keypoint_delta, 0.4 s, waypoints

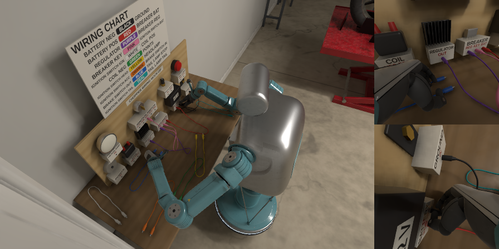R -117 1069 1030, -87 44 -23, 27 82 51, 4, tips 18 33 106, 18 61 108, 6 43 72. L -246 1097 656, 28 82 50, 87 0 -49, 11, tips 18 -29 106, 18 -65 107, 6 -44 74. Base. Camera 1927, -5 78 62, 100 6 0

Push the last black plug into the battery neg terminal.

R499501498499497499502504503t499497500i499504500m500500503 L500500500496500502504500498t500500500i500500500m500500500 B500500500
